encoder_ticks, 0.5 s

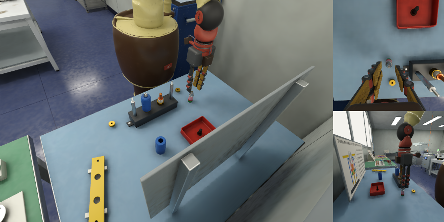R joints 14 8 38 105 0 29 -6, 479 -111 915, 0 0 -100, -13 -99 0, 35. Torso joints 258. Camera 785 -570 1377, -46 45 -76, 67 74 4
2206,2143,2476,3244,2044,2377,1977,35,258

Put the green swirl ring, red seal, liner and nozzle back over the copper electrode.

2208,2160,2486,3237,2044,2357,1976,35,258
